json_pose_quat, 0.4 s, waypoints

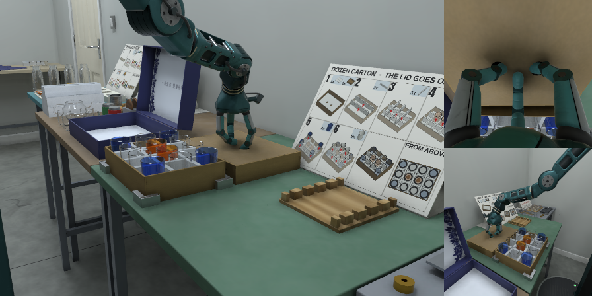R 580 72 53, 0 0 -100, -66 -75 0, 29, tips 0 -30 153, 28 16 153, 6 -4 139. Base. Camera -221 -672 363, 69 67 -28, 70 -71 0
{"arm": {"position": [0.580, 0.072, 0.053], "rotation": [0.001, 0.935, -0.353, 0.000], "gripper": 0.029, "thumb": [0.000, -0.030, 0.153], "index": [0.028, 0.016, 0.153], "middle": [0.006, -0.004, 0.139]}, "base": [0.000, 0.000, 0.000]}

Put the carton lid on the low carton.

{"arm": {"position": [0.579, 0.072, 0.055], "rotation": [0.002, 0.935, -0.354, 0.003], "thumb": [0.000, -0.031, 0.153], "index": [0.028, 0.015, 0.152]}}
